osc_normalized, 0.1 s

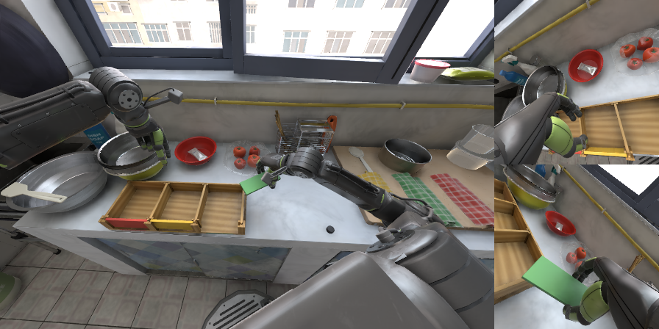R 431 -269 142, 14 1 -99, 99 8 14, 51, tips 16 13 124, 24 79 125, 6 79 125, -10 42 56, -22 41 51. L 540 37 269, -31 1 -95, -95 5 31, 34, tips 15 -22 124, 24 -71 125, 6 -71 125, -10 -40 66, -22 -39 60. Base. Head -25 45. Camera 97 -36 613, 64 -30 -71, -42 -91 0

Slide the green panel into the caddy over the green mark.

[0.042, 0.073, 0.023, 0.010, -0.049, 0.013, 0.25, 0.000, 0.000, 0.000, 0.000, 0.000, 0.000, 0.000, 0.000, 0.000, 0.000, 0.000, 0.000, 0.000, 0.000, 0.000, 0.000, 0.000, 0.000, 0.000, 0.000, 0.000, 0.30, 0.000, 0.000, 0.000, 0.000, 0.000, 0.000, 0.000, 0.000, 0.000, 0.000, 0.000, 0.000, 0.000, 0.000, 0.000, 0.000, 0.000, 0.000, 0.000, 0.000]
